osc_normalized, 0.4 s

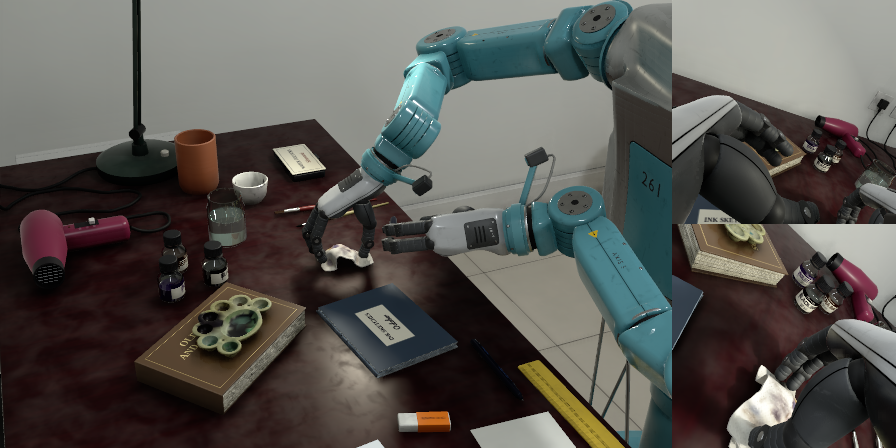R 517 -293 23, 0 0 -100, 97 -24 0, 50, tips 15 14 125, 21 79 125, 4 79 125. L 484 -132 146, 27 -88 -40, -96 -26 -7, 49, tips 15 -15 124, 21 -79 125, 4 -80 125. Camera 924 713 698, -32 -81 -50, -93 37 0

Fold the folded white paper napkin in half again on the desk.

[-0.034, -0.045, -0.008, 0.003, 0.012, 0.069, -0.20, -0.001, -0.023, 0.000, 0.000, 0.025, 0.000, 0.000, 0.022, 0.000, 0.002, 0.000, -0.002, 0.000, 0.000, 0.000, -0.03, 0.000, 0.000, 0.000, 0.000, 0.000, 0.000, 0.000, 0.000, 0.000]
